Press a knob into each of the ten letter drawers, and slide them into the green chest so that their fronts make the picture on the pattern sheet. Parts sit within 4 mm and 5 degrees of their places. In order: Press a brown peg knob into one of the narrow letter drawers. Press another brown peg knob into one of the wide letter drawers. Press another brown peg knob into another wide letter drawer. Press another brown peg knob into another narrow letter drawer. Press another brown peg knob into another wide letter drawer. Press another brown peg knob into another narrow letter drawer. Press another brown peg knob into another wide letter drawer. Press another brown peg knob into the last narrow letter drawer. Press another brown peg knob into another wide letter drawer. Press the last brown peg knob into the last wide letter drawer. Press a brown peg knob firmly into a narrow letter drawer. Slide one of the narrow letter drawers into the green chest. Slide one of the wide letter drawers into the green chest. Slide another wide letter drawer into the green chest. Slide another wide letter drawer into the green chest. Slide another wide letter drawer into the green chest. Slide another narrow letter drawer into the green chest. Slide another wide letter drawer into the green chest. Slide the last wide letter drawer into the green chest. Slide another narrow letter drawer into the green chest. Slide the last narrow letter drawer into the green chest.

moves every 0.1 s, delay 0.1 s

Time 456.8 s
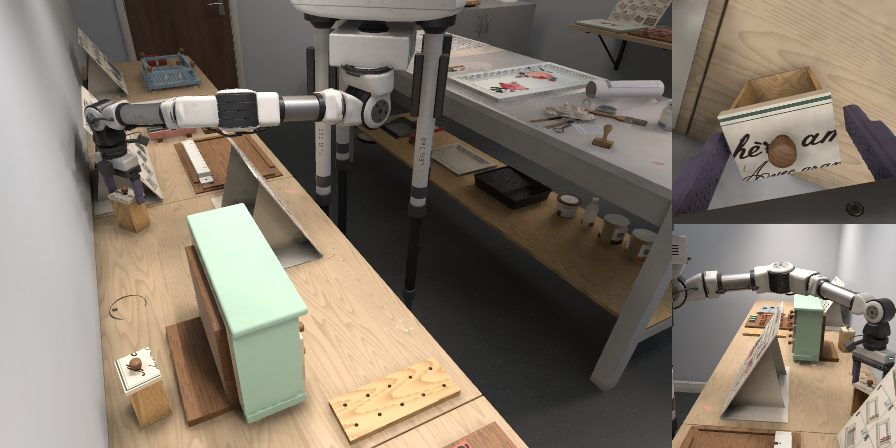C533 R362655522500600501589501454090e449585497

R500503500
hold
R500500500500500500460
R500500500500500500460
R500500500500500500460
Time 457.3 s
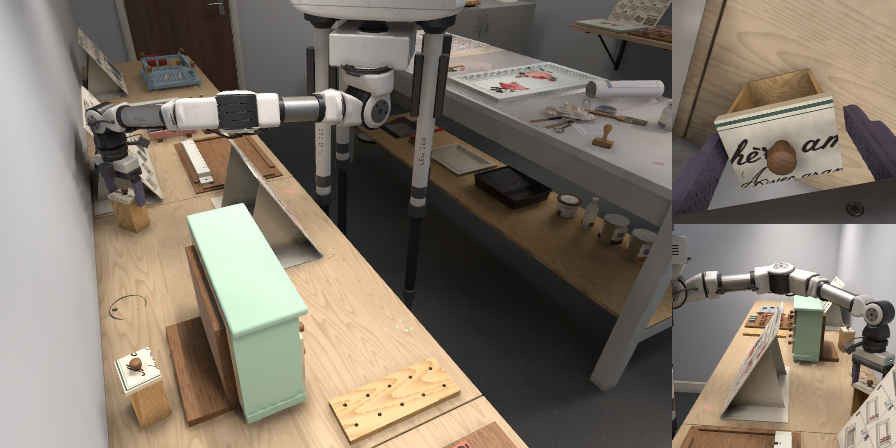C533 R362656522500600501589501454090e449585497

hold
R500500500500500500460
R500500500500500500490
R500500500500500500490
R500499500500500500490
hold
R500497500
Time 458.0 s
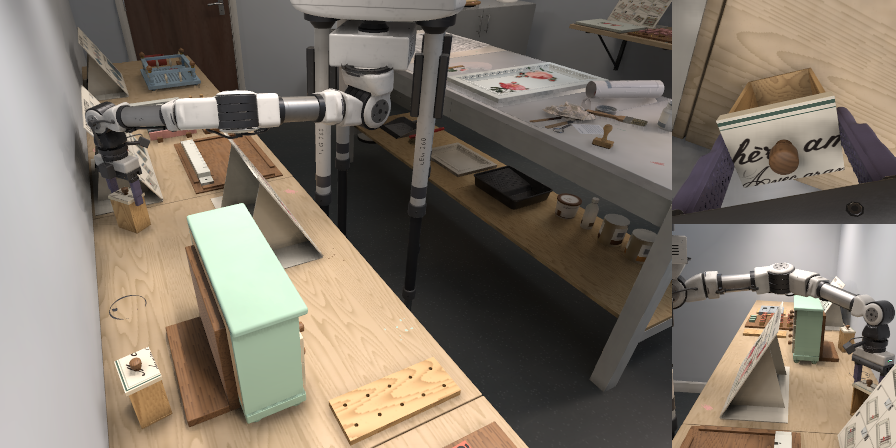C533 R362656522500600502589501454074e449585497

R500495500
R501493500
R501492500
R500491500
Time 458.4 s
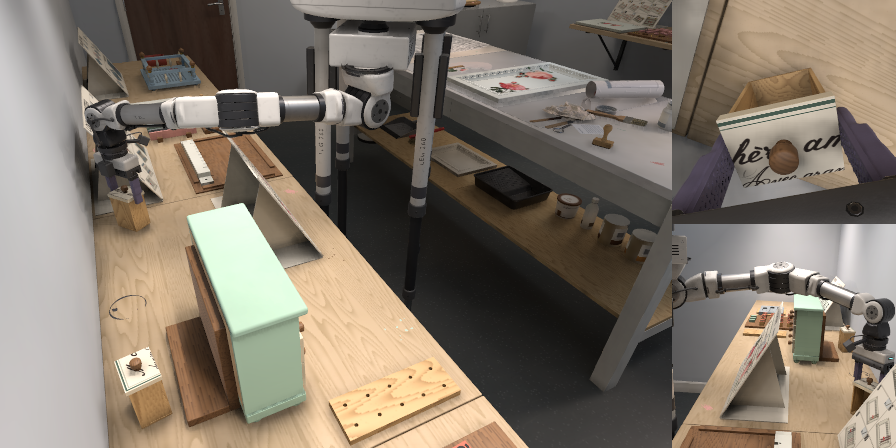C533 R363654522500600501589501454074e449584497

R499490500
R499489500
R500489500
R501489500
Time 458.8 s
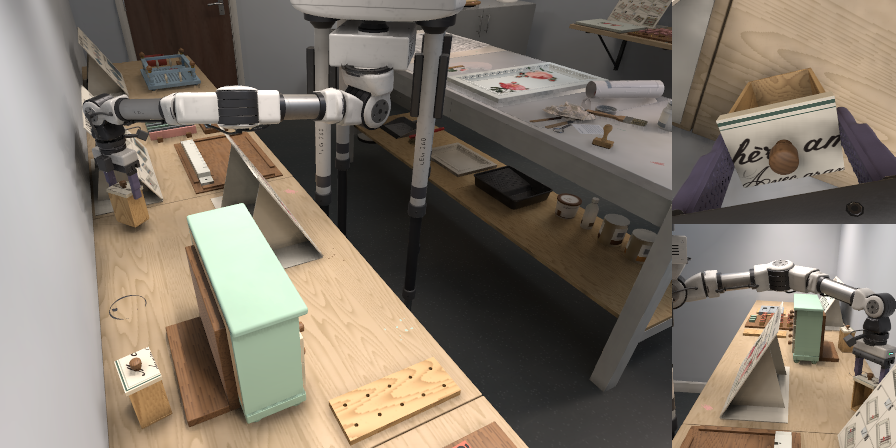C533 R362651522500600502589501454074e449583497

R501490500
R501490500
R500493500
R500496500
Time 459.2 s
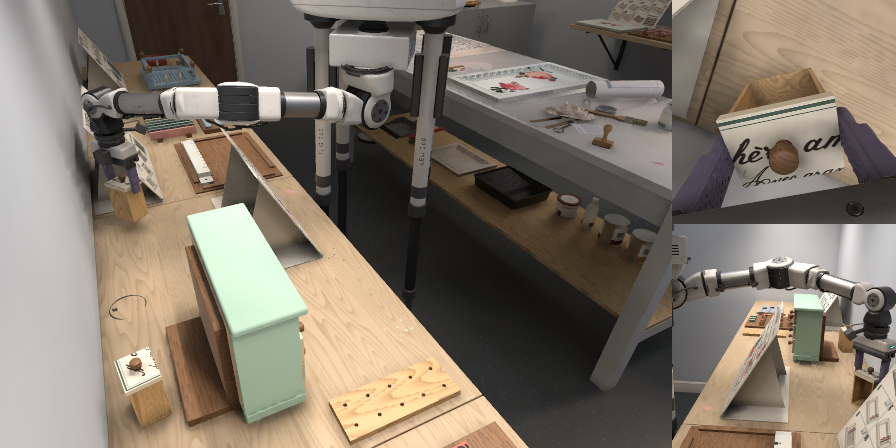C533 R363646522500600502589501454074e450580497

hold
hold
hold
R500498499
R501495499
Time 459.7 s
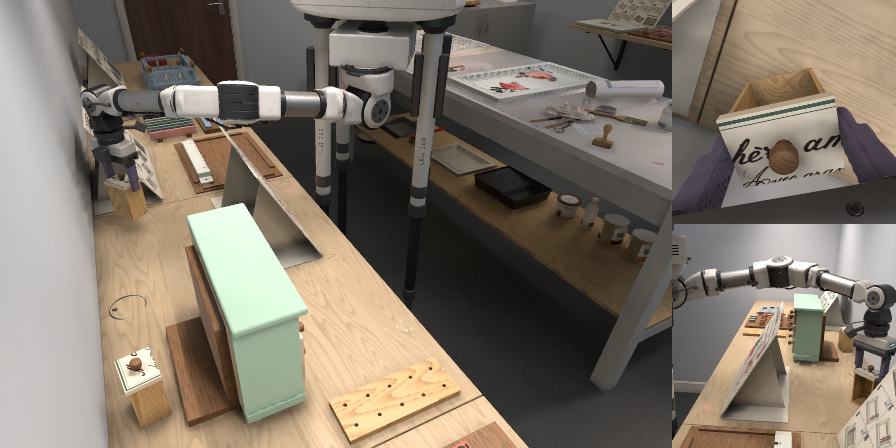C533 R363645522500600502589501454074e450580497

R503490497501499501500
R507487495502498502500
R512484491504496503500
R517482488505494503500
